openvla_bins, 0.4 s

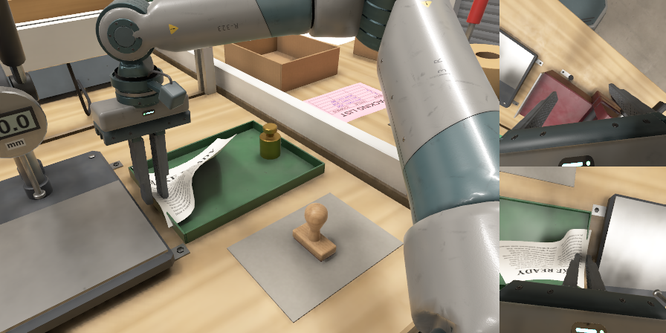R -157 43 615, -2 84 54, -81 31 -50, 16. L -458 127 134, 4 82 57, -17 57 -81, 128. Camera 409, -3 -82 -57

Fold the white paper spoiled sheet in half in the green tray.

127 122 123 129 126 128 11 128 128 128 128 128 128 255
